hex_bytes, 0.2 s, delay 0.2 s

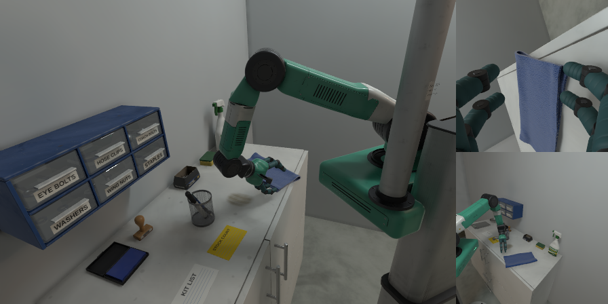R 131 528 830, 67 57 48, -47 82 -33, 67, tips 18 -42 147, 18 41 147, -18 40 147, -18 -41 146. Camera 598, -4 44 90, 100 9 0

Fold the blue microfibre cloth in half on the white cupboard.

8036A76A2800800800719800800800800800800800800800800800800
